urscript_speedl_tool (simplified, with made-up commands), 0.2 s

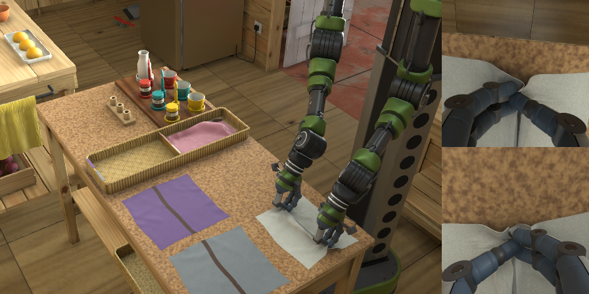R 246 1164 1193, 2 100 2, 82 -3 58, 0, tips 0 -3 141, 12 6 144, -12 6 145. L 350 1161 1044, 2 100 1, -82 2 -57, 0, tips 0 2 141, 12 -7 145, -12 -4 144. Base. Camera 1183, 2 61 79, 100 -3 0

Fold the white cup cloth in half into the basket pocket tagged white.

right: speedl(in_tool([0.000, 0.002, -0.045, 0.00, 0.00, 0.00]), a=5)
right: rq_move(255)
right: set_thumb([0.000, 0.000, 0.000])
right: set_index([0.000, 0.000, 0.000])
right: set_middle([0.000, 0.000, 0.000])
left: speedl(in_tool([0.001, -0.002, -0.034, 0.00, 0.00, 0.00]), a=5)
left: rq_move(255)
left: set_thumb([0.000, 0.000, 0.000])
left: set_index([0.000, 0.000, 0.000])
left: set_middle([0.000, 0.000, 0.000])
set_base([0.000, 0.000, 0.00])
